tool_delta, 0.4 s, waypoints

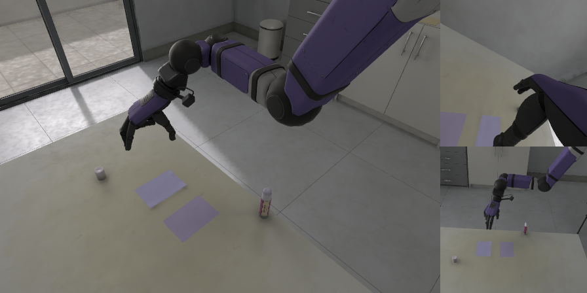R -180 504 581, 0 100 0, -95 0 -30, 93, tips 15 -10 122, 24 103 119, 6 105 123, -9 31 78, -18 32 71. Base. Camera 771, 0 67 74, 100 0 0

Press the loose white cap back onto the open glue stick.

R488513494500500506497t500507500i500495502m500493500r500500500l500500500 B500500500
